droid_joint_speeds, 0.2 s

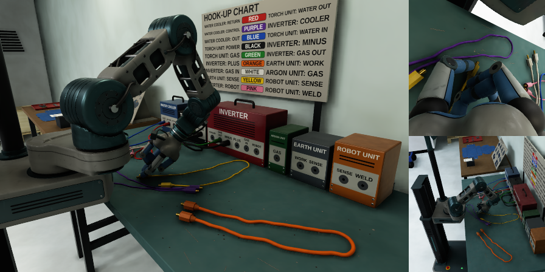R joints 58 -79 49 108 -45 49 -19, 295 103 29, -64 25 -72, 37 93 0, 17, tips 0 -20 157, -13 0 129, 0 16 157, 23 0 97. Torso joints 592. Base. Camera 88 -726 391, 45 85 -28, 88 -47 -2

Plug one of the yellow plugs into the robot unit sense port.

[0.00, 0.00, 0.00, 0.00, 0.00, 0.00, 0.00, 0.84, 0.000, 0.000, 0.000, 0.000, 0.000, 0.000, 0.000, 0.022, 0.000, 0.000, 0.000, 0.000, 0.000, 0.000, 0.000, 0.00]
